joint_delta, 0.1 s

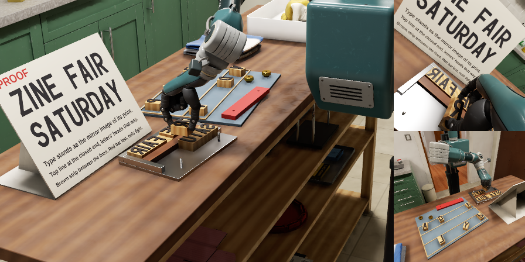R joints 102 12 -107 125 56 -86 116, 408 90 74, 0 0 -100, 100 3 0, 23, tips 15 21 124, 15 73 125, 7 45 63, -10 43 56, -22 42 51. Torso joints 666. Base. Camera -291 1236 664, 45 -79 -41, -88 -48 -5

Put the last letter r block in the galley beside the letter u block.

R488462509476523455556485t501512498i501488498m500500500r500499500l500500500 B500500500
